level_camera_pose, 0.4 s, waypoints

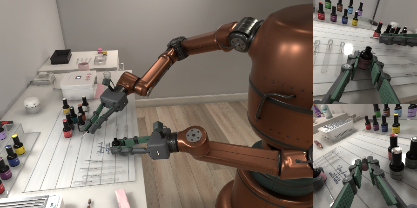R -245 488 725, -47 33 -82, -87 -1 49, 16. L -131 508 635, -95 24 21, 21 0 98, 28. Camera 532, 0 48 88, 100 0 0
R439622431453533418413499549016 L467627409405524521521500598028

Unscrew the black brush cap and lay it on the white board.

R439625432453530417413500550000 L467627409405524521521500598000
